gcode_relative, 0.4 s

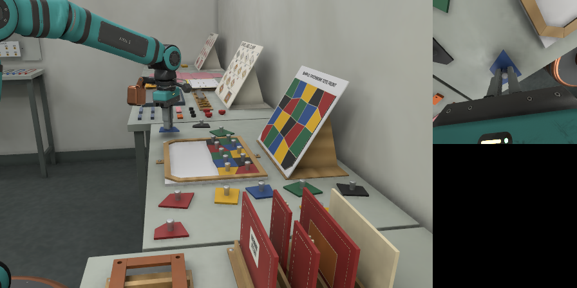R 370 591 39, 0 1 -100, -15 -99 -1, 13. Camera 744 -624 383, -16 94 -31, 99 17 -1

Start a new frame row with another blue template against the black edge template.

G91 G1 X23.3 Y-20.3 Z15.6 A-0.1 B0.0 C-34.3 S0.0
